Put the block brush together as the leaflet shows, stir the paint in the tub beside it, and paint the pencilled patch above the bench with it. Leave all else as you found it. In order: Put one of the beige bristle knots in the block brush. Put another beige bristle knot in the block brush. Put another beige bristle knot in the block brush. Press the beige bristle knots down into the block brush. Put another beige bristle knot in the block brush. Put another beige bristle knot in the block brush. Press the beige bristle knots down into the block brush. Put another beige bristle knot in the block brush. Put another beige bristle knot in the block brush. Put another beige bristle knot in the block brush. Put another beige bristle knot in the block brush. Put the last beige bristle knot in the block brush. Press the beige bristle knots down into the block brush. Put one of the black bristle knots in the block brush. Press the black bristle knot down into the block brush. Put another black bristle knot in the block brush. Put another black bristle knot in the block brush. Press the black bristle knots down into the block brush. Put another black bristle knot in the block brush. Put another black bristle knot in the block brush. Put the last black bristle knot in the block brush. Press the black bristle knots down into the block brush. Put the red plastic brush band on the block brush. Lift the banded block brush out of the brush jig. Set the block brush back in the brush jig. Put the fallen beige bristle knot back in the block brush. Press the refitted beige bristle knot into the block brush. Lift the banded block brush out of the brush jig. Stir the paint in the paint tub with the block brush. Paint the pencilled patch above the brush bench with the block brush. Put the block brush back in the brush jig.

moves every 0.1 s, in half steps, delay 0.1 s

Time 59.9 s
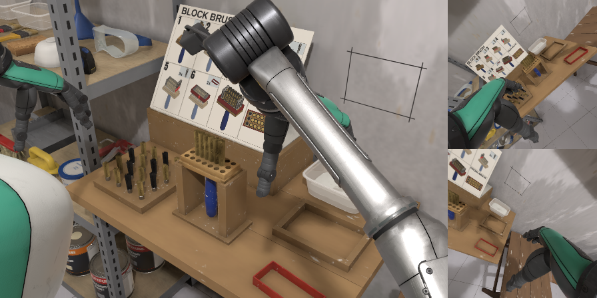C532 R520579370501600501574499567096t515488623i521606624m504606625r487607622l472604602e538567283 L426591414499600500426499432096t515512623i521394624m504394625r487393622l472396602e364610376

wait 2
Li501500500r500511501l500502501
Li502500500m501500500r500542494l502524507
Lm502500500r502564467l506554496
Li502500500r503553448l507562468
Lr502525453l504540454
Lr501504475
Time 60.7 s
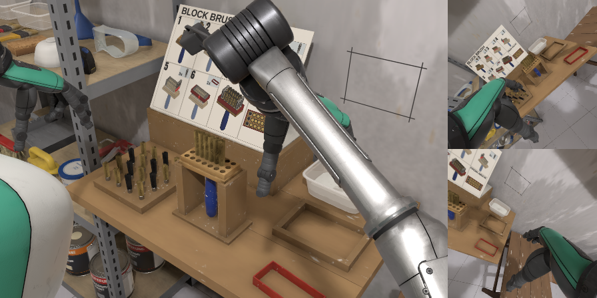C532 R520579370501600501574499567096t515488623i521606624m504606625r487607622l472604602e538567283 L426591414499600500426499432096t515512623i523395624m506394625r490460582l478458588e364610376

Ll501500485
Li500502501r500500497l501500494
R509504493503500504500 L511500494t500494501i500509501m500506500l501500496
R522514483507500509500e527506462 L530500486t500489501i500514501m500512500e488476500
R537524475510500515500 L547500478t500489501i500512500m500512500
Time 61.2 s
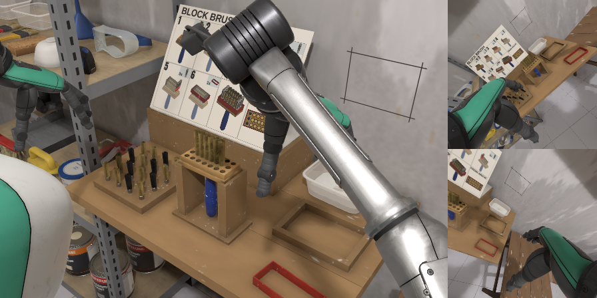C532 R520580369500600501574499567096t515488623i521606624m504606625r487607622l472604602e539567283 L427591414499600500426499432096t515511623i524397625m506395625r490460567l479461561e364610376

R542528468513500519500 L555500475t500488500i500510499m500512500
R544534468515500522500 L559502474t500487500i500511500m500512500
R546536470515498522500 L563502472t500487500i500512500m500512500
R550536467515498522500 L567502469t500487500i500513500m500512500
R553536461517500524500 L572502466t500488500i500512500m500512500
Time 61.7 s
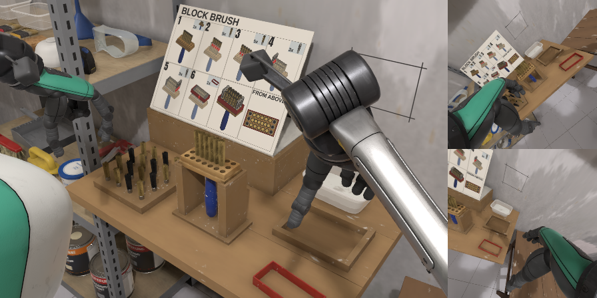C532 R530587362483598513573503568096t515488623i521606624m504606625r487607622l472604602e549577267 L441592407499600500426499433060t515491624i524418625m506415625r490460566l479461560e362600379

R555540458518500526500 L574502466t500490500i500510500m500512500
R557544458518500526500e513562416 L574504466t500491500i500505500m500507500
R559546458518500526500 L576504468t500498500i500503500m500505500
R559546458518500526500 L576504468t500497500m500503500e526390501
R561546460520498526500 L576502466i500502500m500502500
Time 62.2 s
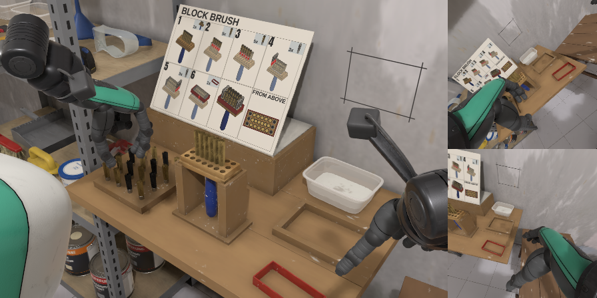C532 R544598352462588528572509569096t515488623i521606624m504606625r487607622l472604602e554592245 L461593399498600500426499433032t515477624i524431625m506429625r490460566l479461560e363574381

R559544460520498526500 L576504466t501490498i499505499m500505498r500499498l500500498
R559542460518500526500 L576502468t500499500i500501500m500501500r500500499l501500500
R556542462518500526500 L576502466t500499500i500499500l500500501
R554540465517500524500 L574500468t499503501r500500501l500500501
R552540465517500522500 L571500471
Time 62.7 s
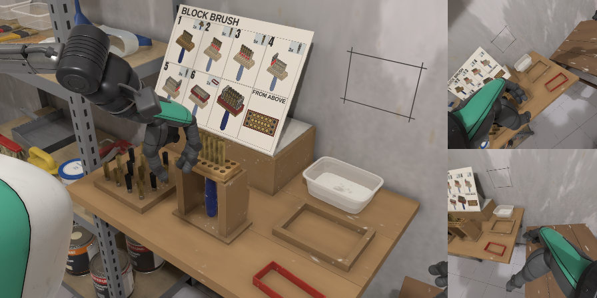C532 R559609342443571541568513572096t515488623i521606624m504606625r487607622l472604602e551601227 L481594390498600500426499432025t515474624i523433625m506433625r490460565l479461559e377549379

R548538467515500522500 L567502473
R545536472515500520500 L561504476
R541532474513500519500 L553504477
R537530475510500517500 L550502479e551488501
R526522482508500513500 L534500485
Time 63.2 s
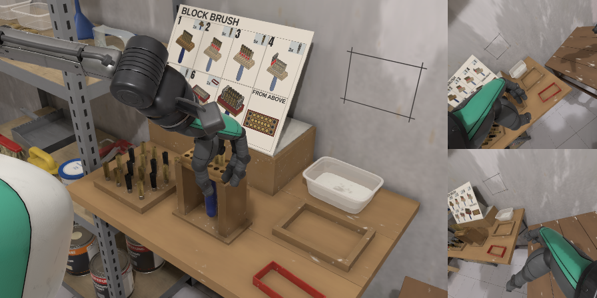C532 R571618334431553550565516574096t515488623i521606624m504606625r487607622l472604602e548607220 L498595383499600500426499432027t515475624i524432625m506432625r490460566l478461560e394537377

R511510492505500505500 L515500494
hold
hold
hold
hold
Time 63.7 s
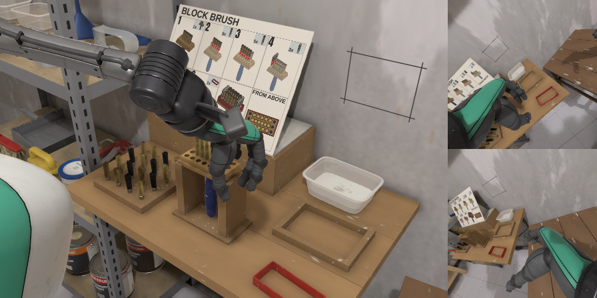C532 R574621332428547551564516575096t515488623i521606624m504606625r487607622l472604602e547609220 L502595381499600500426499433027t515475624i524432625m506432625r490460566l478461560e399536377

B500501500
B502506502
B505516504
B508527507
B510537510
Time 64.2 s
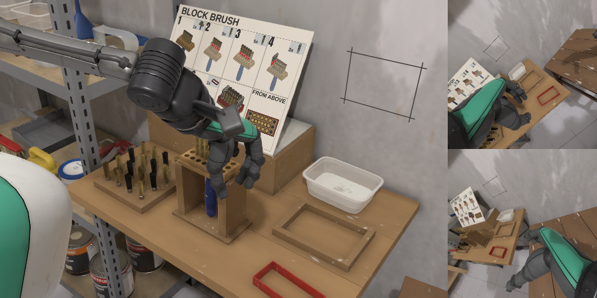C532 R573621334428547551564516575096t515488623i521606624m504606625r487607622l472604602e546609223 L501595383499600501427500432027t515475624i524432625m506432625r490460566l478461560e397536380

B512546513
B514554515
B516559516
L498500502 B518563517
B518566518
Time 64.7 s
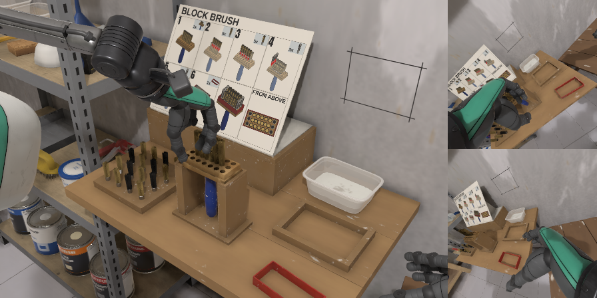C532 R558621365426547548560516578096t515488623i521606624m504606625r487607622l472604602e536609251 L483595410499600500430500429027t515475624i524432625m506432625r490460566l478461560e380536401

B518567518
R498498500 B518565518
B517561517
B515556515
B513549513
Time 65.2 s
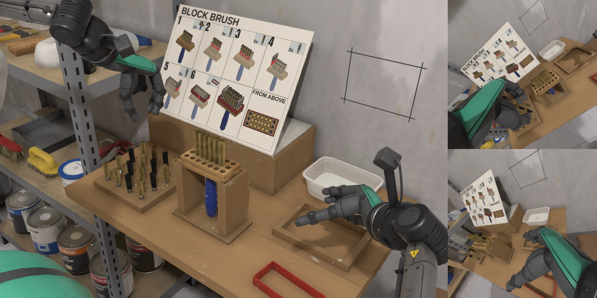C532 R533621408423547542555516582096t515488623i521606624m504606625r487607622l472604602e518609295 L455595447499600500435499424027t515475624i524432625m506432625r490460566l478461560e351536433

B511541511
B509531509
B506520506
B502509502
hold
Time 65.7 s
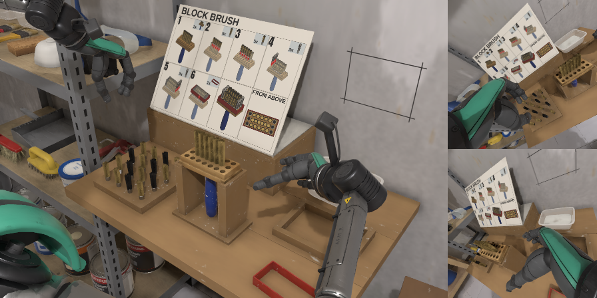C532 R520621427421548539552517584096t515488623i521606624m504606625r487607622l472604602e511609311 L441595464500600499438499422027t515475624i524432625m506432625r490460566l478461560e340536444

hold
hold
hold
hold
hold
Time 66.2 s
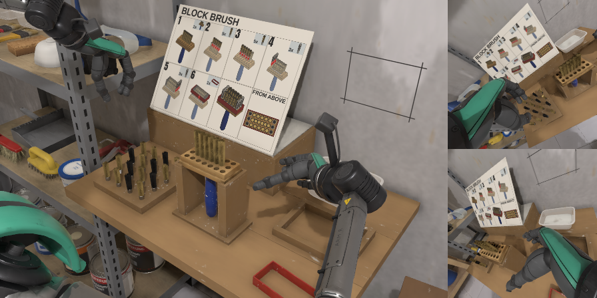C532 R520621426421547540552516584096t515488623i521606624m504606625r487607622l472604602e510609310 L441595463499600500438499422027t515475624i524432625m506432625r490460566l478461560e340536444

hold
R501504504 L504518499e504512512
R500510512 L504540503e507524523
R498516518 L507556505
R499516520 L509562505
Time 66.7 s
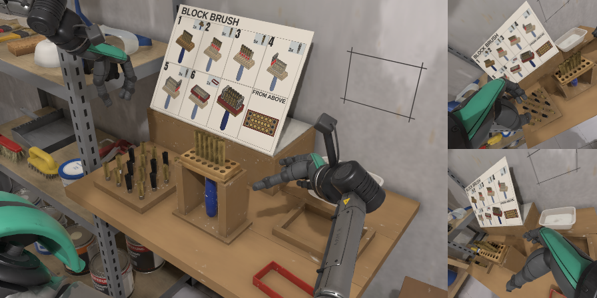C532 R521622427421547540552516584096t515488623i521606624m504606625r487607622l472604602e510610312 L442601463499600500438499422027t515475624i524432625m506432625r490460566l478461560e342539447

R499520520 L510568501e521522519
R499520520 L508572501e518536530
R497520523 L508574503
R497518525 L509574505e522536527
R497522523 L509574505e522546529
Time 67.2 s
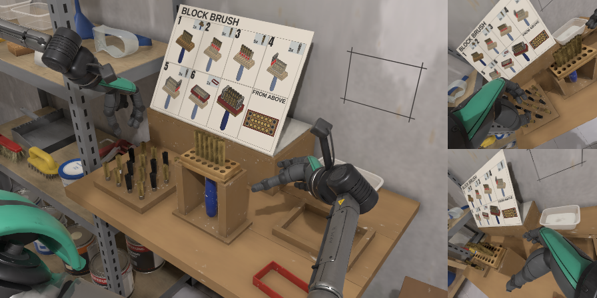C532 R520627433421547540552516584096t515488623i521606624m504606625r487607622l472604602e510612318 L445619464499600500437499422027t515475624i524432625m506432625r490460566l478461560e348547453

R499520522 L509570505
R499520520 L509568505
R498518518 L508564503
R500514516 L504558501
R500512512 L502550502
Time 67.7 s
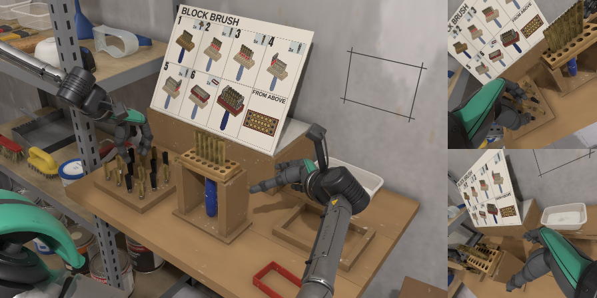C532 R520633438421547540552516584096t515488623i521606624m504606625r487607622l472604602e509615324 L447637465499600500437499422027t515475624i524432625m506432625r490460566l478461560e354554458

R499508506 L500530502
L500510500
hold
hold
hold
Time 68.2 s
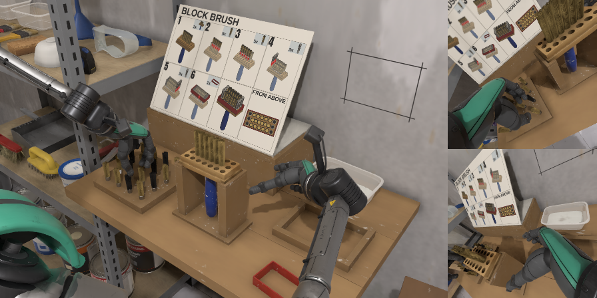C532 R520634440421547540552516584096t515488623i521606624m504606625r487607622l472604602e509615324 L447643465499600500437499422027t515475624i524432625m506432625r490460566l478461560e356556458

hold
L500498502
R500498500
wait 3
L500510498
L499524496
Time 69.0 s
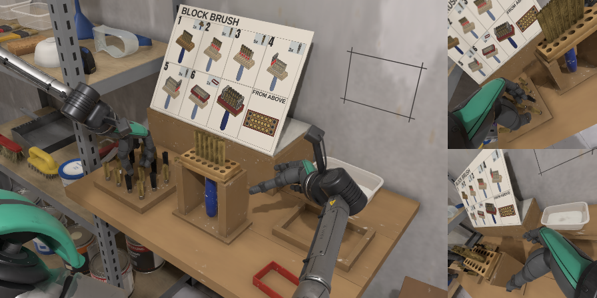C532 R520634440421547540552516584096t515488623i521606624m504606625r487607622l472604602e509615324 L447643466499600500437499422027t515475624i524432625m506432625r490460566l478461560e355556458

L499534496
L499536496
L498534498
L498530498
L498518498
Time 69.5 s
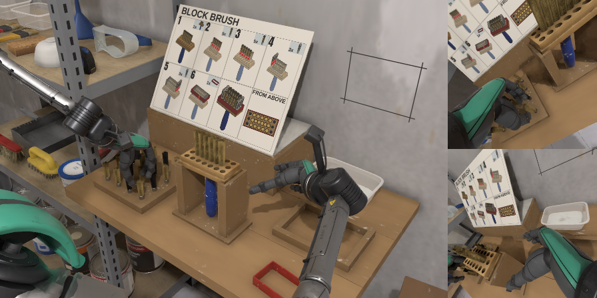C532 R520634440421547540552516584096t515488623i521606624m504606625r487607622l472604602e509615324 L447651465499600500438499422027t515475624i524432625m506432625r490460566l478461560e358559460

hold
L500500500
Lt500496500i500502500m500503500
Lt500494500i500504500m500505500
Li500504500
